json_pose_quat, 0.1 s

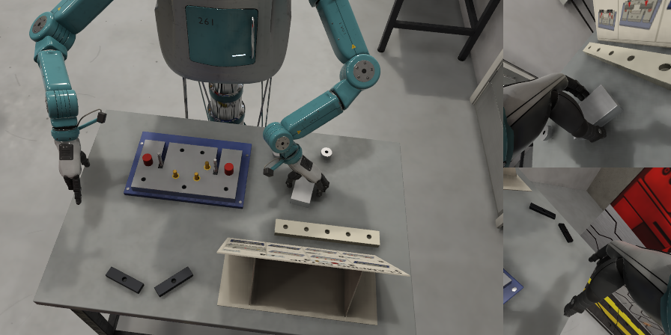R 525 -351 145, 1 0 -100, 100 4 1, 71, tips 15 -12 123, 15 104 124, 6 44 75. L 444 265 25, 0 0 -100, -25 -97 0, 75, tips 15 -2 125, 21 -92 125, 4 -92 125. Base. Camera 1126 83 1180, -54 1 -84, -3 100 4
{"right": {"position": [0.525, -0.351, 0.145], "rotation": [0.001, 0.693, 0.721, 0.004], "gripper": 0.071, "thumb": [0.015, -0.012, 0.123], "index": [0.015, 0.104, 0.124], "middle": [0.006, 0.044, 0.075]}, "left": {"position": [0.444, 0.265, 0.025], "rotation": [0.000, 0.992, -0.126, 0.000], "gripper": 0.075, "thumb": [0.015, -0.002, 0.125], "index": [0.021, -0.092, 0.125], "middle": [0.004, -0.092, 0.125]}, "base": [0.000, 0.000, 0.000]}

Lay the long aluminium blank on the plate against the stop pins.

{"right": {"position": [0.525, -0.351, 0.144], "index": [0.015, 0.105, 0.124]}, "left": {"gripper": 0.072, "thumb": [0.015, -0.004, 0.125], "index": [0.021, -0.089, 0.125], "middle": [0.004, -0.088, 0.125]}}
